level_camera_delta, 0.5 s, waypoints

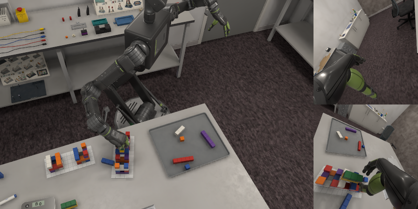R -125 1256 651, -1 100 2, 98 2 -22, 34, tips 15 22 124, 24 71 125, 6 71 125, -10 40 66, -21 39 60. L 471 1102 1420, 0 100 0, -91 0 42, 96, tips 15 12 123, 21 -106 124, 4 -106 125, -13 -107 122, -28 -104 102. Base. Camera 1469, 5 81 59, 100 -6 0

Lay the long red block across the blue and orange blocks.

R644534501499560500500t500500500i500500500m500500500l500500500 L501500500500500500500 B500500500
